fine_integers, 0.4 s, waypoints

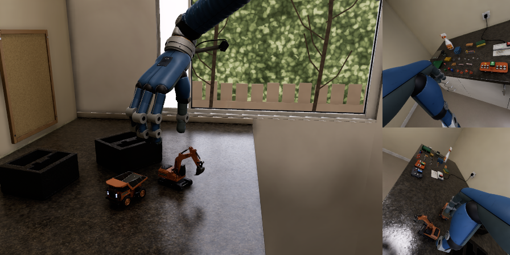R 460 -926 160, 0 0 -100, 95 32 0, 94, tips 27 14 198, 37 134 200, 7 134 200, -22 135 194. L 666 -11 281, 0 0 -100, -100 0 0, 154, tips 26 17 196, 37 -167 198, 7 -168 200, -22 -169 194. Camera 937 -174 426, -57 -77 -28, -80 60 0
45986,-92617,16017,18275,25540,-16,9395,2655,1407,19829,3669,13376,19973,728,13407,19956,-2168,13510,19357,66639,-1144,28148,22208,-22211,-36,15360,2645,1729,19639,3709,-16706,19850,707,-16767,19956,-2206,-16856,19366

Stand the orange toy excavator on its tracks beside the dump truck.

46046,-92708,15975,18279,25521,-41,8808,2657,1614,19730,3690,13123,19974,728,13267,19958,-2173,13482,19355,66649,-1247,28135,22214,-22214,-24,15360,2645,1729,19639,3709,-16706,19850,707,-16767,19956,-2206,-16856,19366
